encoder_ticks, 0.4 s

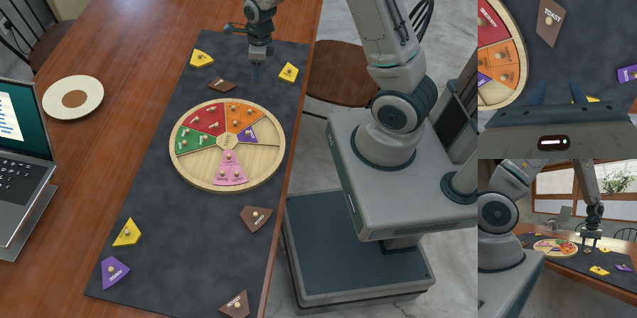R joints 46 30 -7 119 7 32 -44, 331 -342 809, 1 0 -100, -24 -97 -1, 46. Torso joints 450. Base. Camera 499 556 1661, -7 -56 -82, -99 13 -1
2573,2388,1971,3398,2130,2410,1542,46,450,0,0,2048

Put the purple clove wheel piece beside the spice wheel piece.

2642,2488,1889,3221,2203,2500,1679,46,450,0,0,2048
